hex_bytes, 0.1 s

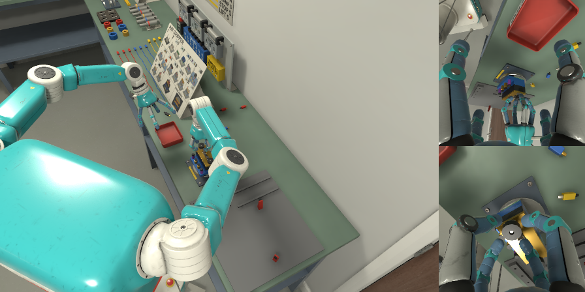R -45 945 774, 0 100 0, 65 0 -76, 37, tips 0 -26 123, 26 0 123, 0 24 122, -25 0 122. L -228 889 868, 37 90 -25, -14 32 94, 126, tips 0 73 123, 73 0 123, 0 -73 123, -73 0 123. Base. Camera 1057, 2 77 63, 100 -3 0

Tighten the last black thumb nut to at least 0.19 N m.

7FB8017EC800800800ADE80080080080080080080080C80A800800800800800800800800800000800800800800800800800800800800800800800800800
